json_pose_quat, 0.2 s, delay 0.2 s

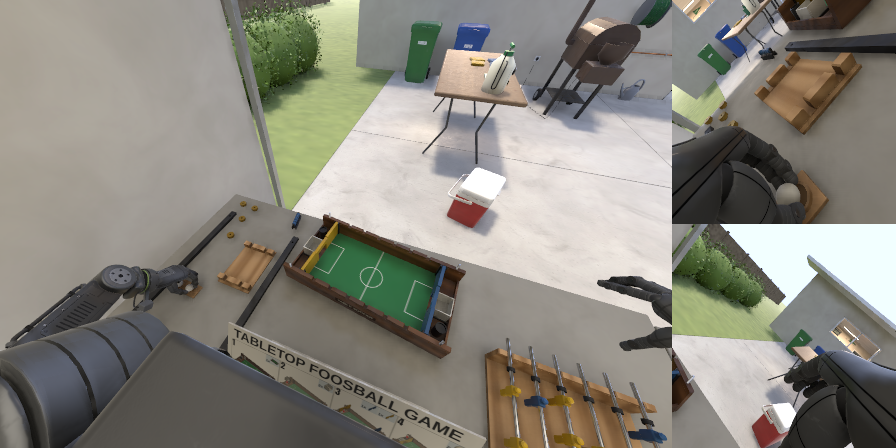R 429 -366 294, 38 14 -91, 86 31 41, 81, tips 13 -10 103, 18 89 104, 3 89 105, -11 90 102, -24 88 86. L 251 570 26, -1 0 -100, -98 18 1, 15, tips 12 -26 104, 19 -52 105, 5 -55 106, -8 -34 50, -18 -34 45. Base. Camera 125 29 680, 62 24 -75, 36 -93 0
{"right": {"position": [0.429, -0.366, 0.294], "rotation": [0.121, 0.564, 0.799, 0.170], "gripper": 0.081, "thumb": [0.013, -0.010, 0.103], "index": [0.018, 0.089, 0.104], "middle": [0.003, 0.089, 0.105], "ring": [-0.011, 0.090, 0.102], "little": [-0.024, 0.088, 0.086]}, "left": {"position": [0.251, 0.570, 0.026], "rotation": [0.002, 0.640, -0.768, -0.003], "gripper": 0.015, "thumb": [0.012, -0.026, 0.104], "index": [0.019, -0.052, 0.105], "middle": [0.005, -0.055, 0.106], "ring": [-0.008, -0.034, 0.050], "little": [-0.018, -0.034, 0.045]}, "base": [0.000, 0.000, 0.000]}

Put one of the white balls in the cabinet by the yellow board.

{"right": {"position": [0.428, -0.366, 0.294]}, "left": {"position": [0.260, 0.562, 0.114], "rotation": [0.002, 0.642, -0.767, 0.000], "gripper": 0.001, "thumb": [0.013, -0.030, 0.103], "index": [0.019, -0.051, 0.104], "middle": [0.005, -0.051, 0.104], "ring": [-0.008, -0.035, 0.048], "little": [-0.018, -0.035, 0.044]}}
